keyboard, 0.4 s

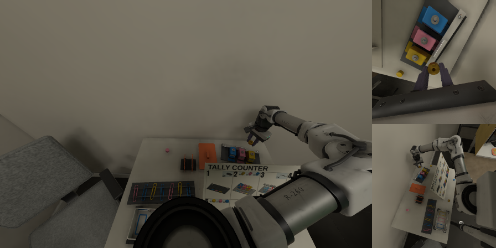R 384 591 440, 0 100 0, -49 0 87, 26. Base. Camera 693, 0 71 71, 100 0 0

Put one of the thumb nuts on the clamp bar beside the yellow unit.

> d30 f4 s10 q1 x26
